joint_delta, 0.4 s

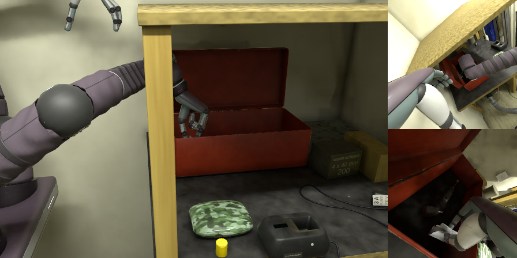R joints -5 54 56 85 -85 85 69, 633 76 96, -13 -18 -98, 99 0 -14, 0, tips 15 31 141, 15 48 142, 7 36 68, -9 35 60, -22 34 53. L joints -1 -20 33 90 -24 84 26, 365 197 419, 0 0 -100, -100 0 0, 114, tips 15 24 137, 21 -109 141, 4 -109 141, -13 -110 136, -28 -111 118. Torso joints 530. Camera 503 -799 493, 15 91 -38, 99 -16 0

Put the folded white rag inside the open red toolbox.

R492557501421546532440500t501511497i502490495m500499501r500499500l500500500 L500500500499500501500500
